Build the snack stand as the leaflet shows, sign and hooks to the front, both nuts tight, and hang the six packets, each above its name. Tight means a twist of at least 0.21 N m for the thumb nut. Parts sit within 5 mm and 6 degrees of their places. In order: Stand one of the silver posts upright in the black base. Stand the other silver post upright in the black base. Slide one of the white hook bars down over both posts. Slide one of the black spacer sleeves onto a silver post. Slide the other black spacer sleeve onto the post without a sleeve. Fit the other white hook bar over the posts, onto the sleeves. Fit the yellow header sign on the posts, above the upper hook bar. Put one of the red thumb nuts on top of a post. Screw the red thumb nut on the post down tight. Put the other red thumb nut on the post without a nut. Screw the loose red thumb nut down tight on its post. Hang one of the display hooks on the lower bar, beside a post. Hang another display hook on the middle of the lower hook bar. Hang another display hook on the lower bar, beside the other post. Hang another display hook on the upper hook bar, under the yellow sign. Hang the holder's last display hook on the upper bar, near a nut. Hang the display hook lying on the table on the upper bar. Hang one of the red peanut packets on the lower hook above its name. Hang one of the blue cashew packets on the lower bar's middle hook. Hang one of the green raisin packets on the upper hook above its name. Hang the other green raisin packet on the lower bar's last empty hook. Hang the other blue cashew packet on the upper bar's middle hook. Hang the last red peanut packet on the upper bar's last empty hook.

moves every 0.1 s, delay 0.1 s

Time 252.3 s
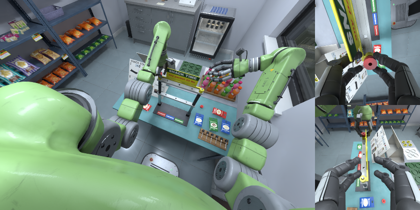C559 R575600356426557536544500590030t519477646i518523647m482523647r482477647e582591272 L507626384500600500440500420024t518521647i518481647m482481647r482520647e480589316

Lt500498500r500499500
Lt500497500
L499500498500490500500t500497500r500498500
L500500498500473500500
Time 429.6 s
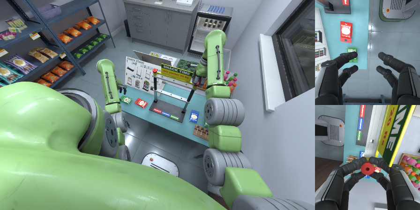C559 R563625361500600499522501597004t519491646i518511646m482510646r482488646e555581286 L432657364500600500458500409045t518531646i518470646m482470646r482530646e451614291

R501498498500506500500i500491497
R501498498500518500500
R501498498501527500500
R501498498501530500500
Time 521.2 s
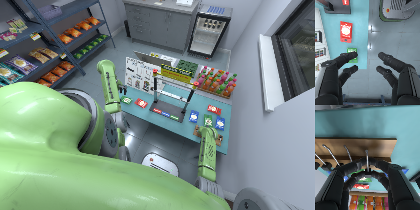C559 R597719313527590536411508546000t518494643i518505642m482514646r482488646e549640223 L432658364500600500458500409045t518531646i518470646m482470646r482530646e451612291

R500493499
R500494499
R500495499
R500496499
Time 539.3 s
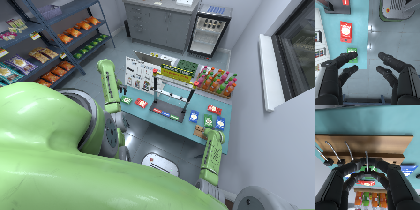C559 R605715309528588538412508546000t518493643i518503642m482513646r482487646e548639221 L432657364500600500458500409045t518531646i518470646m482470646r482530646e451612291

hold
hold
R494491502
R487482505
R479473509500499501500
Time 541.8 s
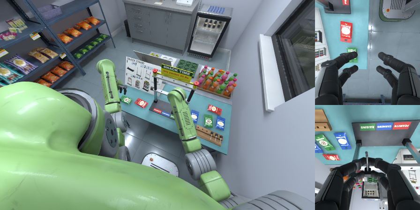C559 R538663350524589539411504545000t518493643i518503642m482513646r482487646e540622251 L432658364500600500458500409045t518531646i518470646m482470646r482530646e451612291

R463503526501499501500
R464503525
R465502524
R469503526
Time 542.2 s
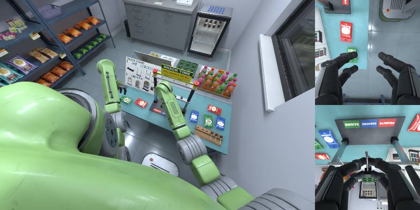C559 R522665362523589539411504545000t518493643i518503642m482513646r482487646e533617264 L433658364500600500458500409045t518531646i518470646m482470646r482530646e452612290

R474504529
R481506530
R488506529
R494506523
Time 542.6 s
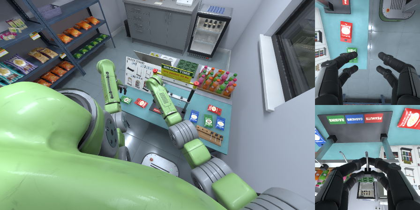C559 R511667375524589539411504545000t518493643i518503642m482513646r482487646e525608278 L433658364500600500458500409045t518531646i518470646m482470646r482530646e452612290

R498504517
R500503508
hold
hold
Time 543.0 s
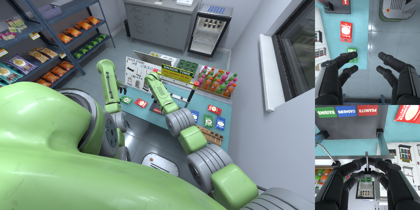C559 R509669383523589539411504545000t518493643i518503642m482513646r482487646e522600286 L433658363500600500458500409045t518531646i518470646m482470646r482530646e452612290

hold
hold
hold
hold
hold
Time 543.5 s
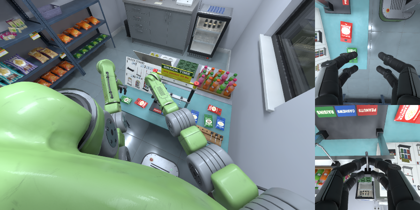C559 R509669383523589540410503544000t518493643i518503642m482513646r482487646e522601286 L433658364500600500458500409045t518531646i518470646m482470646r482530646e452612290

R501498497
hold
hold
R501499498
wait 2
R501499497
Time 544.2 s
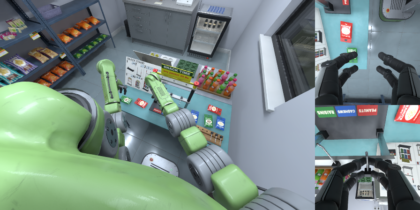C559 R509669382523589540410503544000t518493643i518503642m482513646r482487646e523601286 L433658364500600500458500409045t518531646i518470646m482470646r482530646e452612290

R501500496
R501501496
R501502497
R501503498
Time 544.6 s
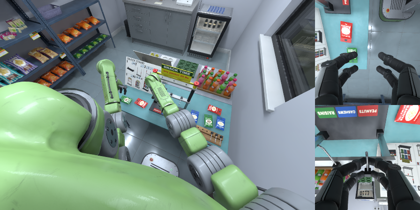C559 R509670382523589540410503544000t518493643i518503642m482513646r482487646e523602285 L433658364500600500458500409045t518531646i518470646m482470646r482530646e452612290

R500503498
R500503499
R500503499
R501503499
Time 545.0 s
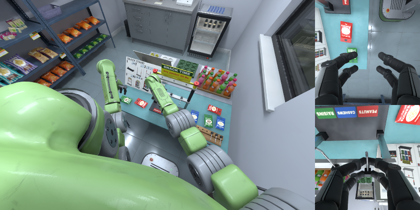C559 R509672382523589540410503544000t518493643i518503642m482513646r482487646e523602285 L433658364500600500458500409045t518531646i518470646m482470646r482530646e452612290

R501504498
R501505497
R501507497
R501499498
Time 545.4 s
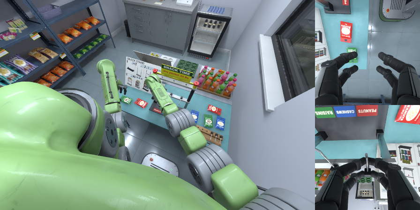C559 R509672383523588541410503544000t518493643i518503642m482513646r482487645e522602286 L433657364500600500458500409045t518531646i518470646m482470646r482530646e452612291

Rr500527486
hold
hold
hold
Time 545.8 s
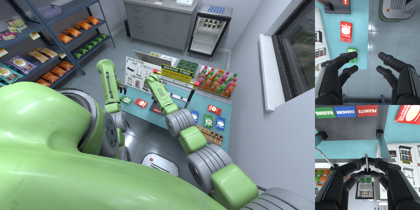C559 R509672382523589540410503544000t518493643i518503642m482513646r482487645e522602285 L433658364500600500458500409045t518531646i518470646m482470646r482530646e452612290

hold
Rt500512494i500483490m500472485
hold
hold
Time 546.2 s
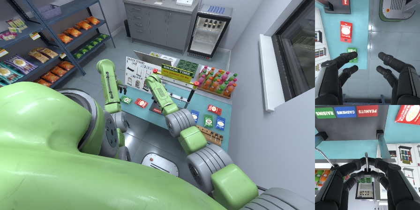C559 R509672382523589540410503544000t518493643i518503642m482513646r482487646e522602286 L433657364500600500458500409045t518531646i518470646m482470646r482530646e452612290

R501500497
hold
R501501496
R501503497
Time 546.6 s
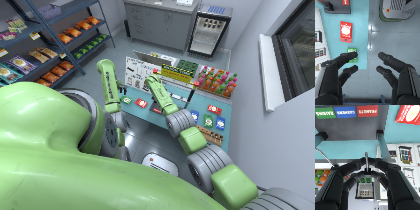C559 R509672382523589540410503544000t518493643i518503642m482513646r482487645e523602285 L433658364500600500458500409045t518531646i518470646m482470646r482530646e452612290

R501504497
R501505497
R501506498
R501499498
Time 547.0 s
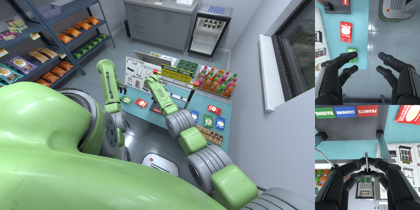C559 R509672382523588541410503544000t518493643i518503642m482513645r482487645e523602286 L433657364500600500458500409045t518531646i518470646m482470646r482530646e452612291

hold
hold
hold
hold
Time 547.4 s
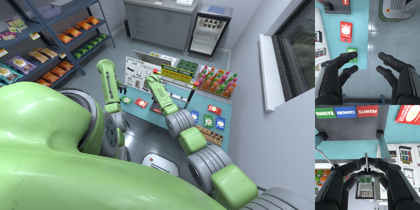C559 R509672382523589540410503544000t518493643i518503642m482513646r482487645e522602285 L433658364500600500458500409045t518531646i518470646m482470646r482530646e452612290

hold
Rr500528485
R501500498
hold
hold
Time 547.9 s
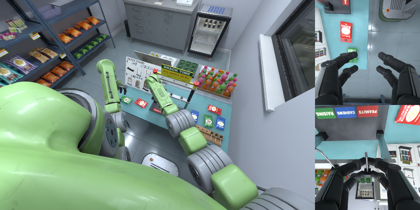C559 R509672382523589540410503544000t518493643i518503642m482513646r482487645e523602285 L433658364500600500458500409045t518531646i518470646m482470646r482530646e452612290

hold
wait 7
R500500499
hold
hold
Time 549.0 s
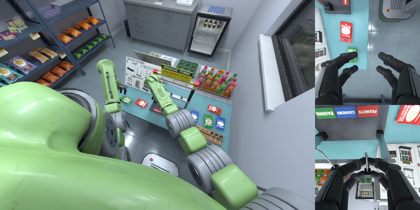C559 R509672382523589540410503544000t518493643i518503642m482513646r482487645e522602285 L433657364500600500458500409045t518531646i518470646m482470646r482530646e452612290

hold
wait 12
R501499498
R501499499
hold
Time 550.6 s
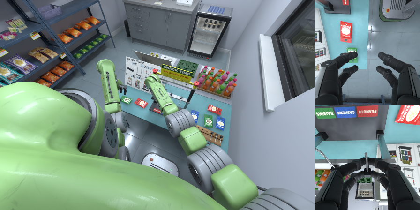C559 R509672382523589540410503544000t518493643i518503642m482513646r482487645e522602285 L433658364500600500458500409045t518531646i518470646m482470646r482530646e452612290

R501499499
R501499499
R501500499
hold
